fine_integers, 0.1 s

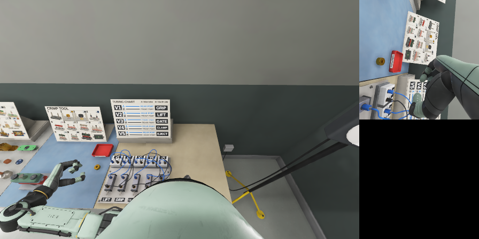R 350 531 211, 56 -58 -59, 76 65 7, 20, tips 22 29 129, 22 84 131, 8 52 89, -13 48 80. Base. Head 0 49. Camera 108 1 903, 66 0 -75, 0 -100 0
34969,53140,21103,9707,20127,-3957,2037,2219,2862,12853,2250,8389,13057,777,5229,8944,-1344,4837,7953,0,0,0,14,8513

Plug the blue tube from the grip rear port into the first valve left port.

30652,55261,22638,8965,20817,-3790,2084,2225,2867,12853,2238,8380,13060,778,5175,8936,-1346,4836,7963,14,-2,0,24,8515
